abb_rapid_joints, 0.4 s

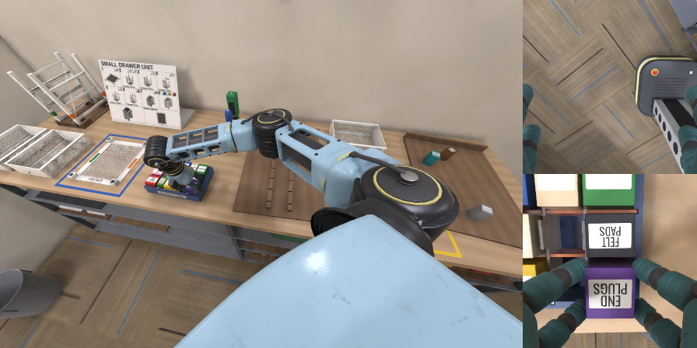R joints 76 17 -92 70 -110 82 19, 552 -92 848, 10 -14 -99, -79 -61 0, 31, tips 19 -23 130, 19 24 131, -19 24 131, -19 -23 131. L joints 3 104 18 105 -70 106 -70, 378 427 1142, 0 0 -100, 0 -100 0, 112, tips 19 66 131, 19 -66 131, -19 -66 131, -19 66 131. Torso joints 706. Base. Head -41 53. Camera 109 -48 1398, 45 -40 -80, -66 -75 0
T_ROB_R: MoveAbsJ [75.8,17.1,-92.2,70.5,-110.4,82.5,18.7], vmax, fine, tool0;
T_ROB_R: g_MoveTo 31.0;
T_ROB_R: Set_thumb [18.8,-23.1,130.5];
T_ROB_R: Set_index [18.6,24.1,130.8];
T_ROB_R: Set_middle [-18.6,23.7,131.0];
T_ROB_R: Set_ring [-18.6,-23.4,130.9];
T_ROB_L: MoveAbsJ [3.0,104.2,18.1,105.3,-70.0,105.8,-70.1], vmax, fine, tool0;
T_ROB_L: g_MoveTo 111.7;
T_ROB_L: Set_thumb [18.6,66.1,131.1];
T_ROB_L: Set_index [18.6,-66.1,131.0];
T_ROB_L: Set_middle [-18.6,-66.1,131.0];
T_ROB_L: Set_ring [-18.6,66.1,131.0];
Set_torso [706.3];
Set_base [0.0,0.0,0.0];
Set_head [-41.5,52.8];

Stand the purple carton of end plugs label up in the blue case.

T_ROB_R: MoveAbsJ [75.5,17.1,-92.4,70.4,-110.6,82.2,18.7], vmax, fine, tool0;
T_ROB_R: g_MoveTo 16.2;
T_ROB_R: Set_thumb [18.8,-19.1,129.5];
T_ROB_R: Set_index [18.6,18.1,128.8];
T_ROB_R: Set_middle [-18.6,17.7,129.0];
T_ROB_R: Set_ring [-18.6,-16.9,128.9];
Set_head [-41.3,52.7];
